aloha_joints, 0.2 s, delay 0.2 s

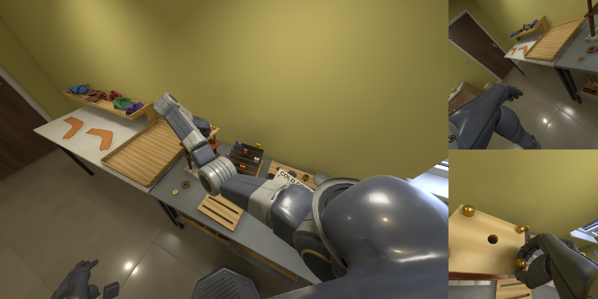R joints -17 69 5 38 -44 -107 86, 646 -172 387, 0 0 -100, 12 -99 0, 20, tips 14 28 124, 24 63 125, 6 64 125, -10 43 56, -22 42 51. L joints 69 -40 -16 134 21 -62 -48, 297 296 255, 12 3 -99, -95 -28 -13, 96, tips 15 12 123, 21 -106 124, 4 -106 125, -13 -107 122, -28 -104 102. Torso joints 758. Base. Head -26 46. Camera 107 -34 860, 63 -30 -72, -44 -90 0
[1.209, -0.704, -0.278, 2.340, 0.374, -1.087, -0.838, 1.00, 0.015, 0.012, 0.123, 0.021, -0.106, 0.124, 0.004, -0.106, 0.125, -0.013, -0.107, 0.122, -0.028, -0.104, 0.102, -0.302, 1.196, 0.089, 0.669, -0.764, -1.871, 1.492, 0.21, 0.014, 0.028, 0.124, 0.024, 0.063, 0.125, 0.006, 0.064, 0.125, -0.010, 0.043, 0.056, -0.022, 0.042, 0.051, 0.758, 0.000, 0.000, 0.000, -0.450, 0.798]

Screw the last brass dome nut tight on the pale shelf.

[1.209, -0.704, -0.279, 2.339, 0.373, -1.087, -0.837, 1.00, 0.015, 0.012, 0.123, 0.021, -0.106, 0.124, 0.004, -0.106, 0.125, -0.013, -0.107, 0.122, -0.028, -0.104, 0.102, -0.232, 0.939, 0.041, 1.169, -0.524, -1.656, 0.730, 0.32, 0.014, 0.024, 0.124, 0.024, 0.070, 0.125, 0.006, 0.069, 0.125, -0.010, 0.040, 0.062, -0.021, 0.040, 0.056, 0.758, 0.000, 0.000, 0.000, -0.449, 0.798]
